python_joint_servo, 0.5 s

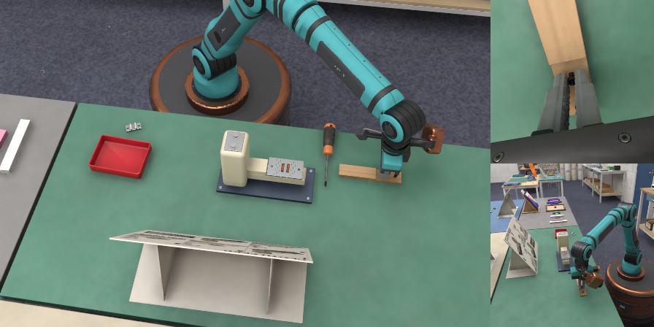R joints -44 25 74 0 81 -45, 669 590 27, 0 -1 -100, -100 1 0, 8. Camera 1518 351 1295, -54 -9 -83, -14 99 -2
arm.servo_j([-0.772, 0.443, 1.287, -0.005, 1.411, -0.783])
arm.gripper.move(0.008)

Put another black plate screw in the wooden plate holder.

arm.servo_j([-0.772, 0.446, 1.294, -0.005, 1.404, -0.783])
arm.gripper.move(0.022)
